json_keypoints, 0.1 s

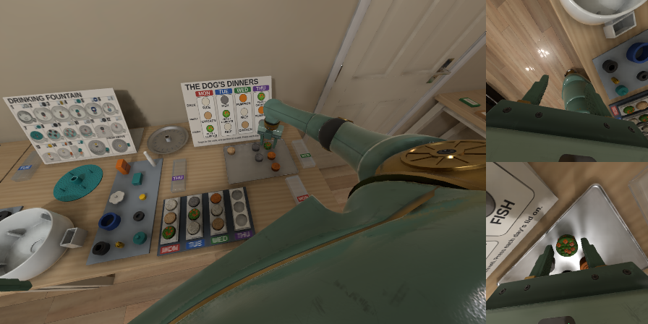R 501 -452 29, 0 0 -100, -80 -60 0, 53. L 349 432 160, 0 0 -100, 40 -91 0, 69. Base. Camera 94 -40 637, 50 -32 -80, -54 -84 0
{"right": {"points": [501.4, -451.8, 148.8, 530.2, -429.6, 28.7, 471.8, -473.7, 28.8]}, "left": {"points": [348.1, 431.9, 280.5, 366.6, 391.3, 160.6, 330.7, 472.5, 160.4]}, "base": [0.0, 0.0, 0.000]}

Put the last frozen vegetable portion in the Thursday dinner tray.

{"right": {"points": [501.6, -451.8, 148.3, 523.2, -435.2, 28.2, 479.2, -468.4, 28.4]}, "left": {"points": [348.1, 432.1, 280.4, 366.6, 391.4, 160.5, 330.7, 472.7, 160.3]}}
